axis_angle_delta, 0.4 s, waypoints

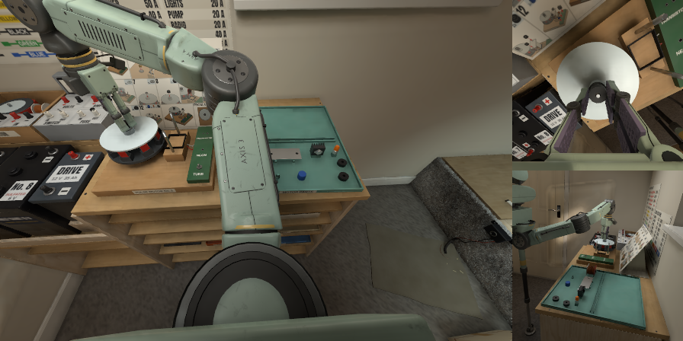R 682 352 153, 0 0 -100, -54 -84 0, 27. Base. Head -3 52. Camera 231 -4 468, 62 -4 -78, -6 -100 0

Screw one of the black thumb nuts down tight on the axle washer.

position: 0.0 -0.2 0.0; rotation: 0.00 0.00 -1.00 48.4; gripper: 1.7
base: 0.0 0.0 0.0
head: 0.2 -0.1
